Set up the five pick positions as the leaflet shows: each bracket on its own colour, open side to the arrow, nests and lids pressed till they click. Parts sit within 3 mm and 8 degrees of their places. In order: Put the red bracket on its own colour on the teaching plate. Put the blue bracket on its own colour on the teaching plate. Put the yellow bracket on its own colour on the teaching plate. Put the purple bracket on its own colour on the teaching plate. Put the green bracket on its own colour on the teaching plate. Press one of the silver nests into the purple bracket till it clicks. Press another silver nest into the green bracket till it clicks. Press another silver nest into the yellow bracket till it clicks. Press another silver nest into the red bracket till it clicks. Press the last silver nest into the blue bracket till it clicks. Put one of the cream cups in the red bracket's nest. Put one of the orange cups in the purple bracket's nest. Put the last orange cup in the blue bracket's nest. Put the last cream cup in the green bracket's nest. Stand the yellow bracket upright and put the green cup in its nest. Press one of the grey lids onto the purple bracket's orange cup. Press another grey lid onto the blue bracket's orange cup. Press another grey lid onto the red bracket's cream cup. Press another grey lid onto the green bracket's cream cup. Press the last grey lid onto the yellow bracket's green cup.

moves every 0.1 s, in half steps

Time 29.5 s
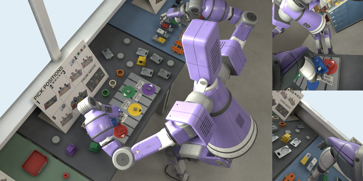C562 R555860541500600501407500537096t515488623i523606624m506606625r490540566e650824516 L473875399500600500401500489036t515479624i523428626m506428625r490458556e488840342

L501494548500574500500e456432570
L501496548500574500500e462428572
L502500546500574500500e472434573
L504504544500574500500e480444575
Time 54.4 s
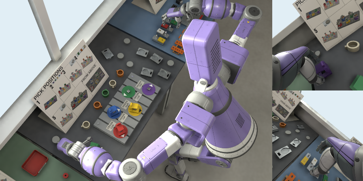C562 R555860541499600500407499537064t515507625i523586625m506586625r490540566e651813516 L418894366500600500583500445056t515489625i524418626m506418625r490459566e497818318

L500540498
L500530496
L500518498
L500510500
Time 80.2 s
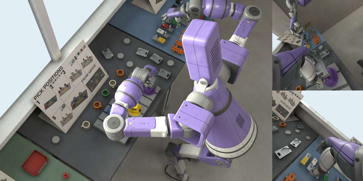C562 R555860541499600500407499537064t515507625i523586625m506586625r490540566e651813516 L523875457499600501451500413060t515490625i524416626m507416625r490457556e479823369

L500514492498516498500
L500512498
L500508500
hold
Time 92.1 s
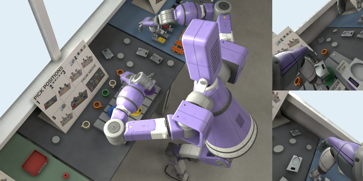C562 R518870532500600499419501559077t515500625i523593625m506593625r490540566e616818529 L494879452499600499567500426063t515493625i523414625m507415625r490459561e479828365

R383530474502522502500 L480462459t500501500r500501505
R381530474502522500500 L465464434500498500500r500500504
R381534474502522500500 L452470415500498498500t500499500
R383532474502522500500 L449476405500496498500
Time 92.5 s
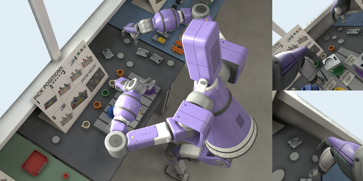C562 R493877526500600499430501571077t515500625i523593625m506593625r490540566e588823526 L486872437499600499569500427063t515493625i523414625m507414625r490460565e481823350

R381532472502522500500e369516447 L447478401500496500500r500500501e540472382
R385530470502522500500e375514435 L447482401500496500500e550472388
R387530470502522502500e380516422 L445484399500496500500e562476393
R409532475502518502500e404518423 L447484401500496498500
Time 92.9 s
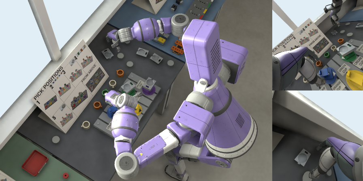C562 R469883520501600500442501581077t515500625i523593625m506593625r490540566e561826513 L475868416499600500571501429063t515492625i523414625m507414625r490460566e492818325

R431532484502512502500e427516432 L447484401500496498500
R462528494502508500500 L449482405500496500500
R484524499 L449478405500496500500
R494514502 L451478405500496500500
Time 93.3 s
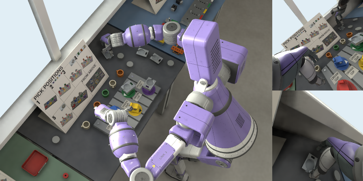C562 R462889518501600500446500584077t515500625i523593625m506593625r490540566e550829502 L464864396499600500573501431063t515492625i523414625m507414625r490460566e506815309

R498510502500500502500 L451480403500496500500
L454484416
L463488434500498500500
L474492457
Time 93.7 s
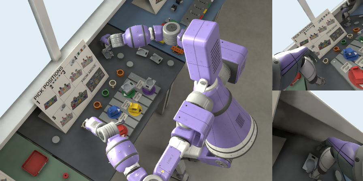C562 R461890518500600500446500584077t515500625i523593625m506593625r490540566e550830502 L455861380499600501574501432063t515492625i523414625m507414625r490460566e516813302

L483496471
L489500483
L494500492
hold
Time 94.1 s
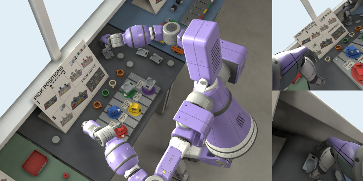C562 R461890519500600500446500584077t515500625i523593625m506593625r490540566e550830502 L453860376499600501574501433063t515492625i523414625m507414625r490460566e518813301

L498500500
hold
hold
R500512500
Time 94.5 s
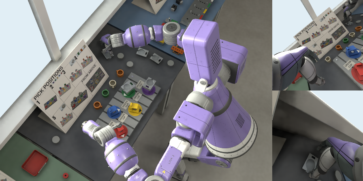C562 R461890519500600500446500584077t515500625i523593625m506593625r490540566e550830502 L453860376499600500574501433063t515492625i523414625m507414625r490460566e518813301

R500524498
R500536498
R500544498
R500538500
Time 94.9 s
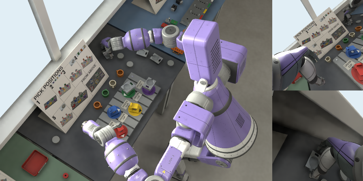C562 R461898518500600500446500584077t515500625i523593625m506593625r490540566e549833500 L453860376499600500574501433063t515492625i523414625m507414625r490460566e518813301

R500528500
R500516500
R500510498
hold
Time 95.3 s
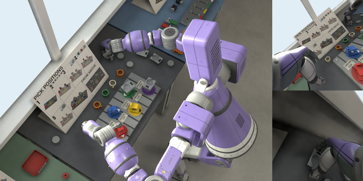C562 R461901518500600500446500584077t515500625i523593625m506593625r490540566e549836498 L453860376499600500574501433063t515492625i523414625m507414625r490460566e518813301

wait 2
Rt500503500i500495500m500495500
R500502502
Rt500503500m500495500
Rt500503500i500495500m500495500
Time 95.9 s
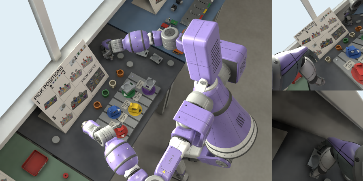C562 R461901518500600500446500584070t515503625i523588625m506588625r490540566e549836498 L453860376499600500574501433063t515492625i523414625m507414625r490460566e518813301

Rt500503500m500495500
Rt500503500i500495500m500495500
Rt500503500i500495500m500495500
Rt500503500i500495500m500495500
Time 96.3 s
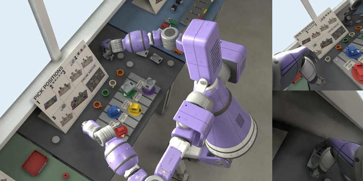C562 R461901518500600500446500584062t515505625i523583626m506583626r490540566e549836498 L453860376499600500574501433063t515492625i523414625m507414625r490460566e518813301

Rt500505500i500498500m500497499
Rt501519499i500493499m500492498r500500498
Rt502532495i499487498m500486496r500500497
Rt502536494i499484498m500484496
R500498500t503536493i499482498m500482496r500500497
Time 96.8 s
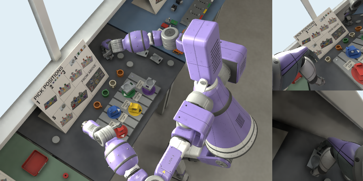C562 R461901518500600500446500584057t515510624i523581625m506581625r490540563e549836498 L453860376499600500574501433063t515492625i523414625m507414625r490460566e518813301

R500488500t503536492i499480497m499480495r500500497
R502476500t503535491i498480496m499480495
R500456500i498482497m499482496r500500497
R500440502e505466518
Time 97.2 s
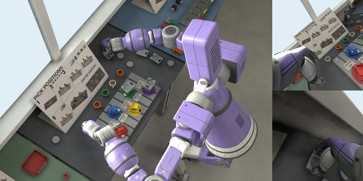C562 R461896518500600500446500584052t515511625i523578625m506578625r490540560e550834500 L453860376499600500574501433063t515492625i523414625m507414625r490460566e518813301

R500422502r500501497e505456520
R500410500e505452518
R507410482500494500500
R516420459500490498500r500501498
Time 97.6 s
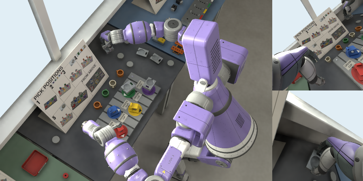C562 R462879517499600500445499583052t515511625i523578625m506578625r490541557e551824505 L453860376499600500574501433063t515492625i523414625m507414625r490460566e518813301

R530446427500484498500
R539474404498478500500
R546492394498474500500e523498521
R550498390500472498500e517496515
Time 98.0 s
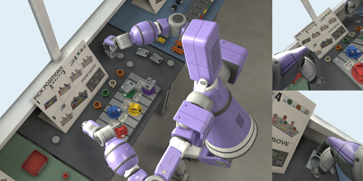C562 R470871499499600500433499574052t514511625i523578625m506578625r490542556e557822510 L453860376499600500574501433063t515492625i523414625m507414625r490460566e518813301

R550502390500472498500e508500506
R550506388498474498500e504508502
R550506390498474498500e496506496
R550504390498474498500e489504489
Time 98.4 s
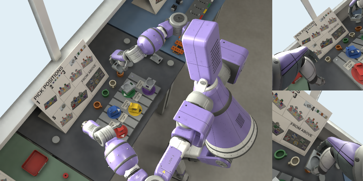C562 R480871475500600501420499559052t514511625i523578625m506578625r490542556e558822511 L453860376499600500574501433063t515492625i523414625m507414625r490460566e518813301

R548502390498474498500e481504483
R548502386498472498500e475506477
R546502388500472500500e469506470
R548504386500474500500e464508462 L500500500500498500500
